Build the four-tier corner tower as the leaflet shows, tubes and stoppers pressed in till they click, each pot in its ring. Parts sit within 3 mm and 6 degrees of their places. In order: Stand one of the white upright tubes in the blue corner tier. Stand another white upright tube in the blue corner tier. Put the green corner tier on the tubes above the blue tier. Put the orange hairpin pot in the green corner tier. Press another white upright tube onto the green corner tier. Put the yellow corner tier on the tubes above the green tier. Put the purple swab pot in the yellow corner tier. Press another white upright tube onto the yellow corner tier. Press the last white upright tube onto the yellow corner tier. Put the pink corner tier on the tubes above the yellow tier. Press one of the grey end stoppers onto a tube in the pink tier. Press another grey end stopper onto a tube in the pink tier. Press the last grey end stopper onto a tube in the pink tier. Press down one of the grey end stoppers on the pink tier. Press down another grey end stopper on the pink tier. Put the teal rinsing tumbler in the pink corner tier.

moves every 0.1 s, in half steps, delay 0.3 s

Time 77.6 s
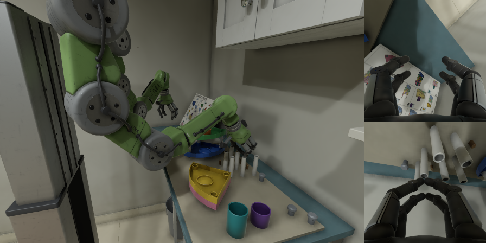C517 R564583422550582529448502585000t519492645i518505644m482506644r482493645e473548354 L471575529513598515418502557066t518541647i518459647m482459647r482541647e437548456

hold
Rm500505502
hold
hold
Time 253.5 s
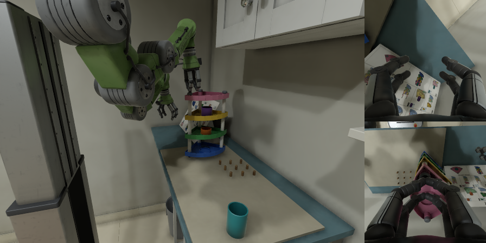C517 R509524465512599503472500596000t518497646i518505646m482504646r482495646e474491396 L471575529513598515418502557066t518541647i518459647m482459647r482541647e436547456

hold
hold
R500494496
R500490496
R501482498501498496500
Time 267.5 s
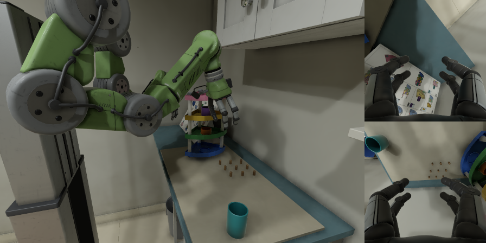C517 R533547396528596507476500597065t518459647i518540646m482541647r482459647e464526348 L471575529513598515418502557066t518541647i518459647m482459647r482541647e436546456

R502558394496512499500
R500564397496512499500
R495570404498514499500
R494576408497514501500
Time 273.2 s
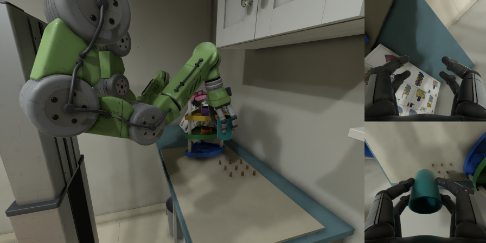C517 R534550406529596506474502596039t519473646i518528646m482527646r482472646e467530353 L471575529513598515418502557066t518541647i518459647m482459647r482541647e436546456

R496428578503488499500
R495430581501488498500
R491432586500490500500e520432565
R488436588502490501500e515430561 Le502502501
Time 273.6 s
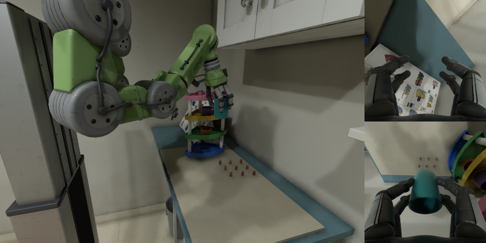C517 R534533426527596509465502594039t519473646i518528646m482527646r482472646e476515369 L471575529513598515418502557066t518541647i518459647m482459647r482541647e436546456

R487440591503488499500e513434563
R484448592503488499500
R481454595503488499500
R479470595503488499500
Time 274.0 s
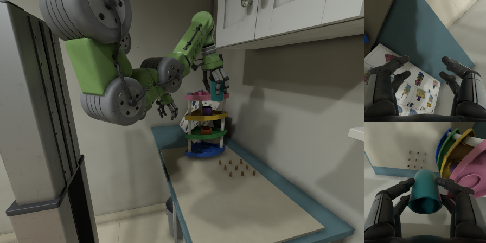C517 R533521443526596510459502591039t519473646i518528646m482527646r482472646e479504379 L471575529513598515418502557066t518541647i518459647m482459647r482541647e436546455

R478490588504488500500
R480516571504492500500
R485534546
R490540520503498499500
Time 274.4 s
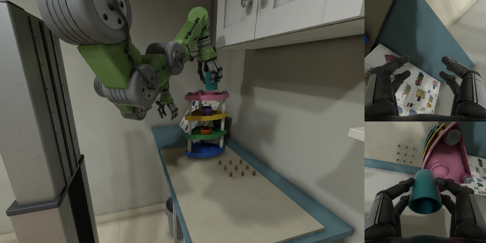C517 R529513463526596511451503587039t519473646i518528646m482527646r482472646e481492394 L471575529513598515418502557066t518541647i518459647m482459647r482541647e436546455

R495532502
R500522496503498499500
R500512496
hold
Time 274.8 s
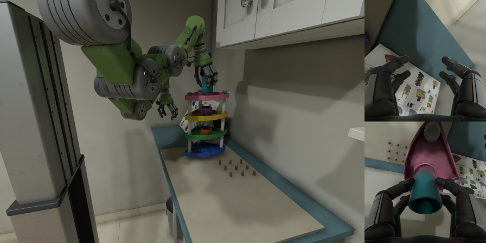C517 R526520472525596513449502586039t519473646i518528646m482527646r482472646e480495400 L471575529513598515418502557066t518541647i518459647m482459647r482541647e436546455

hold
hold
hold
hold
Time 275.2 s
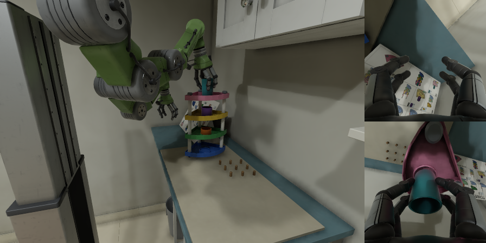C517 R527522472526596514448501586039t519473646i518528646m482527646r482472646e480497400 L471575529513598515418502557066t518541647i518459647m482459647r482541647e436546455

Ri501477493m501479494r501522493
R498496493
hold
hold
hold
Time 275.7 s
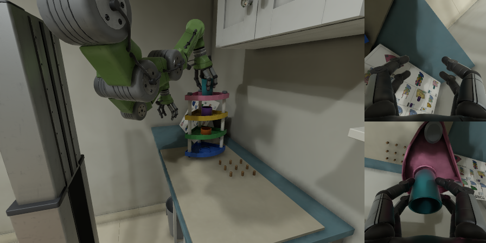C517 R527522472526596514448501586039t519473646i518528646m482527646r482472646e480497400 L471575529513598515418502557066t518541647i518459647m482459647r482541647e436546455

R497498497499500502500
R496500494499500504500
R496502494499500504500
R498506495
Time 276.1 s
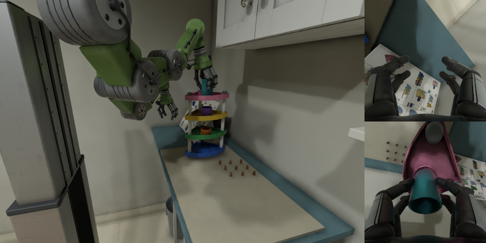C517 R527522472525596514448501586039t519473646i518528646m482527646r482472646e480497400 L471575529513598515418502557066t518541647i518459647m482459647r482541647e436546455

R500508496
R500508496
R497508497i501477493m501480494r501522493
R496508499i501477493m501480494r501522493
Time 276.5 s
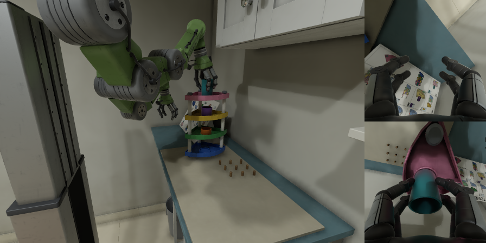C517 R526523472523596513448501586039t519473646i518528646m482527646r482472646e480496400 L471575529513598515418502557066t518541647i518459647m482459647r482541647e436546455

R496506499i501477493m501480494r501522493
R497500497t499515496i501477493m501480494r501522493
Ri501477493m501479494r501522493
Ri501477493m501479494r501522493
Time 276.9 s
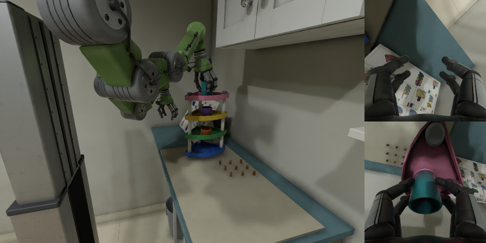C517 R526525472523596513448501586039t519473646i518528646m482527646r482472646e480498400 L471575529513598515418502557066t518541647i518459647m482459647r482541647e436546455

Ri501477493m501479494r501522493
Rt500508498i501488497m501489497r501511497
R499500497t501500500i500499500m500499500r500501500
Rt500499500i500501500m500501500r500499500
Rt500499500i500501500m500501500r500499500
Rt499498500i500502500m500502500r500498500
Rt500497500i500502500m500502500r500498500
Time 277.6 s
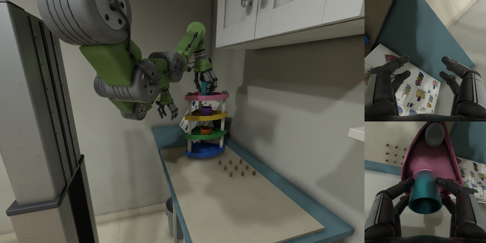C517 R526525472523596513448501586040t519472646i518528646m482528646r482471646e480498400 L471575529513598515418502557066t518541647i518459647m482459647r482541647e436546455

Rt500491500i500509500m500510500r500491500
Rt500490500i500510500m500511500r500490500
R498486495
R500468496
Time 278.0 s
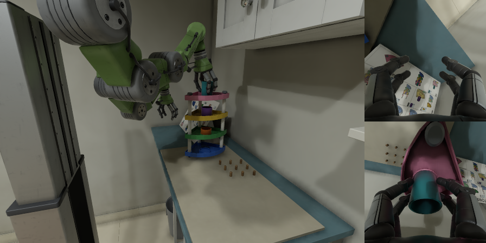C517 R526525472523596513448501586045t518469646i518531646m482530646r482469646e480498400 L471575529513598515418502557066t518541647i518459647m482459647r482541647e436546455

R500442496
R498418495
R499420470501496498500e501444485
R505448429503490497500
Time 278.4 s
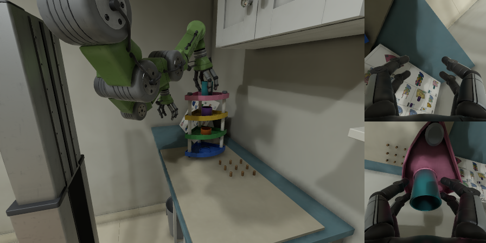C517 R526523472523596513448501586064t518460646i518540646m482540646r482460646e481497400 L471575529513598515418502557066t518541647i518459647m482459647r482541647e436546455

R510488395503486497500
R512518383503484497500
R511540385501484496500
R514550394501486496500
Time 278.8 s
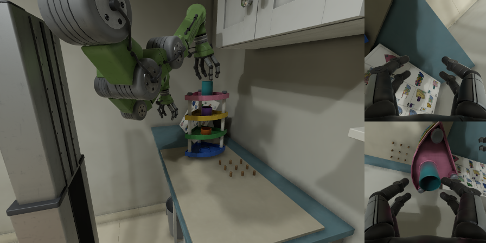C517 R527508464524596516444500583065t518459646i518540646m482541646r482459646e480491391 L471575529513598515418502557066t518541647i518459647m482459647r482541647e436546455

R514556401501486498500
R513560402501486498500e490578430 Le501498503
R515562399501486496500
R517564393500488496500
